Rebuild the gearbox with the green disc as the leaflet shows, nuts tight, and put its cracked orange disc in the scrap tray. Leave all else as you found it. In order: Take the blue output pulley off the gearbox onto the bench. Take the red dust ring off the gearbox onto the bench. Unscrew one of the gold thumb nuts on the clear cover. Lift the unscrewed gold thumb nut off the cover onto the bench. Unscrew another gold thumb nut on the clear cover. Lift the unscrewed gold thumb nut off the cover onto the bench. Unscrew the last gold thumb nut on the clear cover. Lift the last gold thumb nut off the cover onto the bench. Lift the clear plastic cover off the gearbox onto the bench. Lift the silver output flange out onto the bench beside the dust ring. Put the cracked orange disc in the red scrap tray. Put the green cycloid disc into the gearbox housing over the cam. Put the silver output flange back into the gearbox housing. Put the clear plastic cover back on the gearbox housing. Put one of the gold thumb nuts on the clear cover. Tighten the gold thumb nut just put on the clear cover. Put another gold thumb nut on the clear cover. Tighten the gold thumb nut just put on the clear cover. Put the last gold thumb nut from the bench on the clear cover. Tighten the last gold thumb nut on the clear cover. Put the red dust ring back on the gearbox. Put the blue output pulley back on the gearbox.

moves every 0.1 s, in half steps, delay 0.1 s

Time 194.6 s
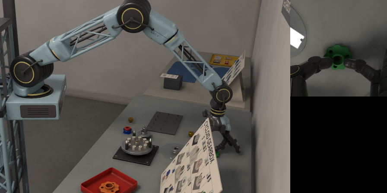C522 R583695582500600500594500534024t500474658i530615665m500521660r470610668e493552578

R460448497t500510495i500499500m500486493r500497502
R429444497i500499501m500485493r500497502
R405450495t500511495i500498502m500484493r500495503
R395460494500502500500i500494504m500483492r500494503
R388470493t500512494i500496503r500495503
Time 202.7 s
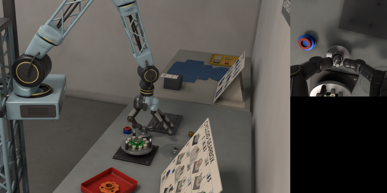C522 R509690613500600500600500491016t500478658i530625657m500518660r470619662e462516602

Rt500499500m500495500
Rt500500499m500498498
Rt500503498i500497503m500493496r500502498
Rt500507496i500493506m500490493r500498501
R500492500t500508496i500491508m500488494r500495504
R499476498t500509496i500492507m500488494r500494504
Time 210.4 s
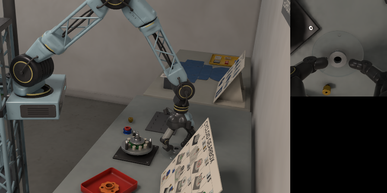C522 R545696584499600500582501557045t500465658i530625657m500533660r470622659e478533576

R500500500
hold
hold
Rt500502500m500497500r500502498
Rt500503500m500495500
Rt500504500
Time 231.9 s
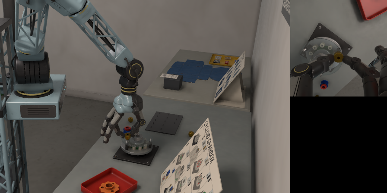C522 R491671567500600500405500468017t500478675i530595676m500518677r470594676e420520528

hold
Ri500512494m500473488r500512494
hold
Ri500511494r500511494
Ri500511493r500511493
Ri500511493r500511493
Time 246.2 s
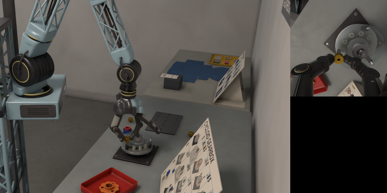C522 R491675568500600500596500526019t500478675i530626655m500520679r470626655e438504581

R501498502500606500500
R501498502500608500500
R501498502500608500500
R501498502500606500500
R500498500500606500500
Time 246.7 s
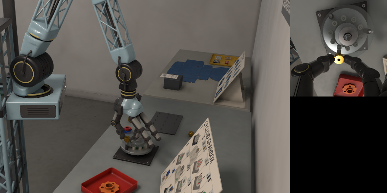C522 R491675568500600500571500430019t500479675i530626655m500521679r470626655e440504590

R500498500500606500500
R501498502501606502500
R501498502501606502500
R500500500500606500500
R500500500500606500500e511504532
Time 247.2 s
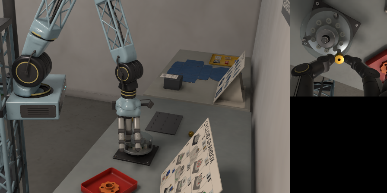C522 R491675568500600500486500401019t500479675i530626655m500521680r470626655e443505599

R500498500500608500500
R500498500501608502500
R500498500500606500500
R500500500500606500500
R498498501500606500500
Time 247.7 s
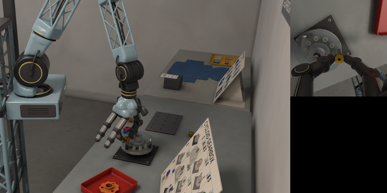C522 R492675568500600500416500446019t500479675i530626655m500521680r470626655e447507608

R498498501500606500500
R498500501500606500500
R499500502500606500500
R499500502501608502500
R499498502500608500500e516520552
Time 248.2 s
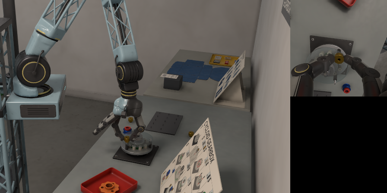C522 R492675567500600500407500536019t500479675i530626655m500521680r470626655e451511621

R499500502500600500500
R499498502500564500500
hold
hold
R499500502500498500500
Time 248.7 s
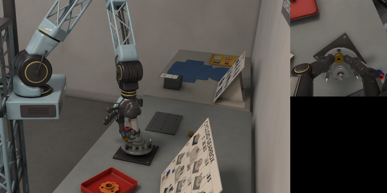C522 R491675567500600500442500581019t500479675i530626655m500521680r470626655e454514628

hold
Rt500500501m500497499
R499498502t500501500m500500501e498504509
R501496502500476500500t500499500m500501500e496498501
R501498502500436500500
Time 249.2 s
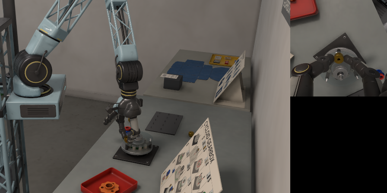C522 R491675568500600500438500578022t500477676i530626655m500522680r470626655e454515629

R500498500500404500500t500500499m500501499
R498498501500392500500t500500499m500502499
R500496500500392500500t500496499m500506499
R500498500500392500500t500492500i500499501m500507499r500499501
R500498500500392500500m500504499
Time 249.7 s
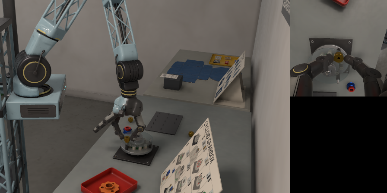C522 R491674568500600500401500510027t500475675i530626655m500525679r470626655e449509616

R500500500500394500500t500496501
R500500500500394500500t500500501i500499501m500499500
R500500500500394500500t500501500
R500498500500394500500t500501500
R498498501500394500500
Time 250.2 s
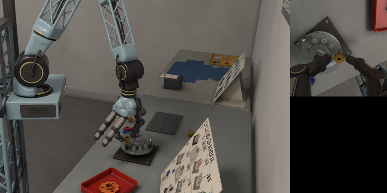C522 R492674568500600499434499425034t500470676i530625657m500528678r470625656e445506605

R500500500502394499500
R500500500502394499500
R500500500500394500500
R498500501500392500500
R498500501500392500500
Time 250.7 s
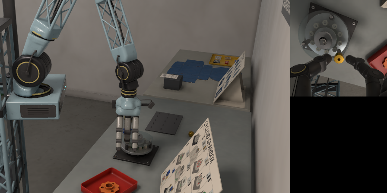C522 R491674568500600499522499402033t500471676i530625657m500527678r470625656e442504596

R499500498500394500500
R500500500500394500500
R500500500500394500500
R499500498500394500500
R498498499501394502500
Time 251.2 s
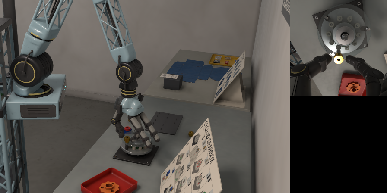C522 R491674568500600499592499461033t500471676i530625657m500527678r470625656e439503587

R500498500501394502500
R500500500500394500500
R500502500502394499500
R500500500502394499500
R499500498500394500500
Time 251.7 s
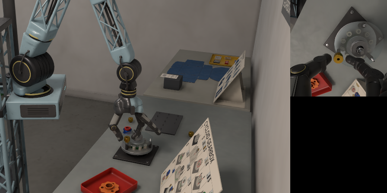C522 R491674568500600500581500559033t500471676i530625657m500527678r470625656e437504579

R499500498500394500500
R500500500500394500500
R502500499500394500500
R500500500500392500500
R500500500500392500500
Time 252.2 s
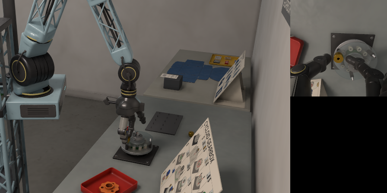C522 R491674568500600500499500600033t500471676i530625657m500527678r470625656e434505570

R500500500500394500500
R500500500500394500500
R500500500500394500500
R500502500500394500500
R500502500500394500500e487516445
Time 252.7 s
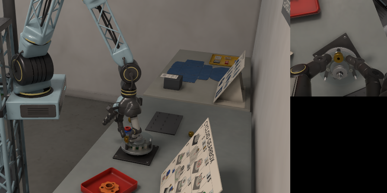C522 R491674568500600500418500558033t500471676i530625657m500527678r470625656e431507559

R500502500500394500500
R500502500500394500500
R500502500500394500500
R500502500500416500500
R500502500500456500500
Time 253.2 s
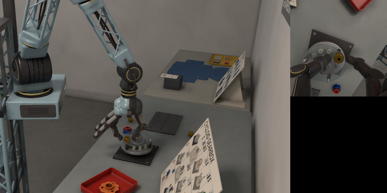C522 R492675568500600500402500478033t500471676i530625657m500527678r470625656e428511546

hold
R501500502
hold
hold
hold
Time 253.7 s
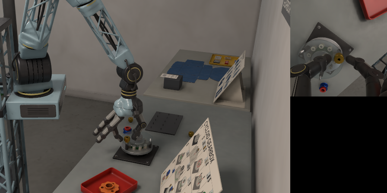C522 R492675568500600500405500468033t500471676i530625657m500527678r470625656e428512545

Rt500509500i500501499m500495501r500501499
hold
Rm500494500
Ri500501499m500492499
Rt500503500m500492499
Rt500504499
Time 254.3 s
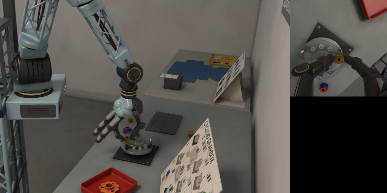C522 R492675568500600500405500468019t500478676i530626655m500521680r470626655e428512545

Rt500506499m500492499
Rt500507499m500491498
Rt500508498m500489497
Rt500508497
Rt500509496
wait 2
R498500501500542500500
R498500501500584500500
R500500500500606500500
R500500500500608500500
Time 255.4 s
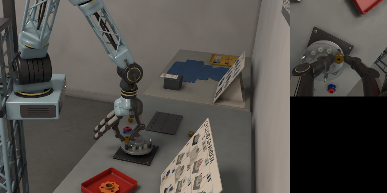C522 R492675568500600500401500513019t500479676i530626655m500521680r470626655e430509552

R498500501500608500500
R498500501500608500500
R498500501499608498500
R498500501499606498500t500501499
R498500501500606500500m500489496
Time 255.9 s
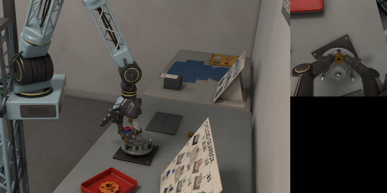C522 R491675567500600500445500584019t500479676i530626655m500521680r470626655e433506564

R500500500500606500500t500503499m500489496
R500500500500608500500t500506499m500489496
R500500500500608500500t500508498
R499500498500606500500t500511498m500489496
R500500500500606500500
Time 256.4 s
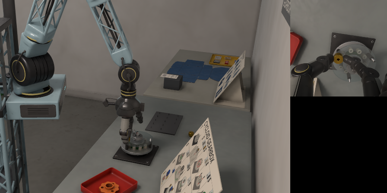C522 R491675568500600500536500593019t500477676i530626655m500519679r470626655e436504573

R500500500500606500500
R501500502500606500500t500501499m500492498
R501500502500606500500t500502498m500489497
R501500502500606500500t500503497m500489496
R498500501500608500500t500506496m500489496
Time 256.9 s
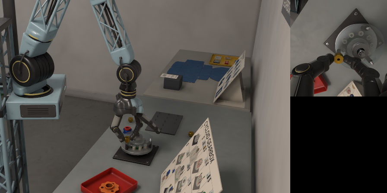C522 R491675568500600500596500526019t500477677i530626655m500520680r470626655e438504582

R498500501500608500500t500508496m500489496
R498500501500606500500t500510496
R498498501501606502500
R499498502501606502500
R501500502500606500500
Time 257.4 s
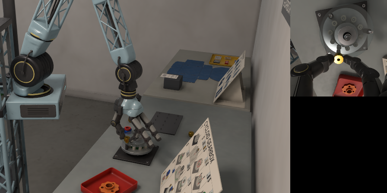C522 R491675567500600500578500437019t500478675i530626655m500520680r470626655e441504591

R501498502500606500500
R500498500500606500500
R501500502501606502500
R501500502500606500500
R501500502500608500500
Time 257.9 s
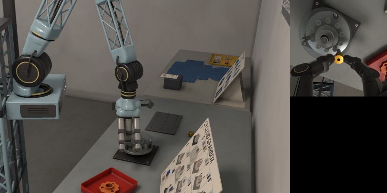C522 R491675568500600500495500400019t500478675i530626655m500521680r470626655e444505600

R500498500500608500500
R500500500501606502500
R500500500501606502500
R501498502500606500500
R501498502500606500500
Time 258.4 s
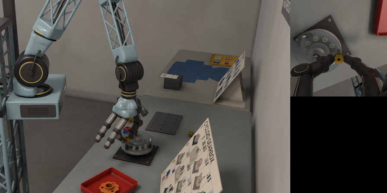C522 R491675567500600500416500446019t500478675i530626655m500521680r470626655e448508611

R500500500500606500500
R500500500500606500500
R499500502498608501500
R499500502500608500500
R501500502500606500500t500501501m500492498
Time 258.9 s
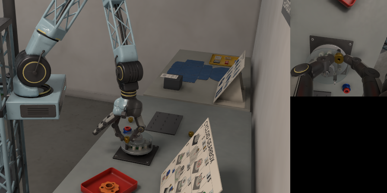C522 R491675567500600500411500545019t500478675i530626655m500520679r470626655e453512624

R500500500500598500500t500502502m500490497
R501500502500564500500t500504502m500489496
R500500500500526500500t500507501m500489496
Rt500509499m500489496
Rt500511497
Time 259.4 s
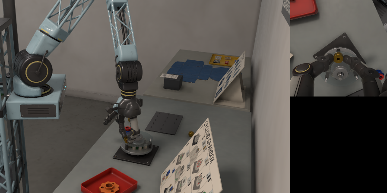C522 R491675567500600500442500581019t500478678i530626655m500520679r470626655e455516632

hold
Rt500501499m500497500
Rt500499500m500499500
R499498502500478500500m500500499e498498499
R500498500500438500500t500499500m500500499
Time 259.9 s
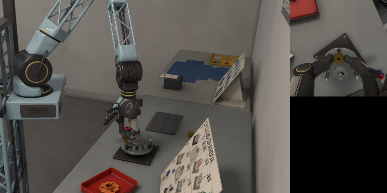C522 R491675568500600500441500580021t500477678i530626655m500521680r470626655e455516631

R500498500500406500500t500499500m500501500
R500496500500394500500t500499500m500502500
R500496500500392500500t500495500m500505500
R500498500500392500500t500494498i500499501m500506499r500499501
R502500499500392500500m500506499
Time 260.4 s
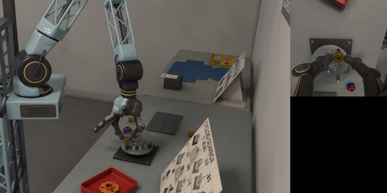C522 R491674568500600500401500510028t500473678i530626655m500524679r470626655e450510619

R500500500500394500500m500502499
R500498500500394500500t500499499i500499501
R498500501500394500500t500501499
R500500500500394500500
R500500500500394500500
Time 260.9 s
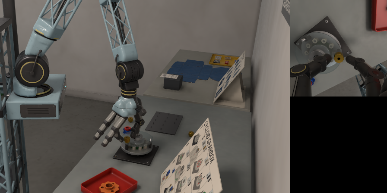C522 R491674568500600499434500425034t500471676i530625657m500528678r470625656e446506607

R500498500500394500500
R500500500502394499500
R498500501502394499500
R500500500500392500500
R498498501500392500500
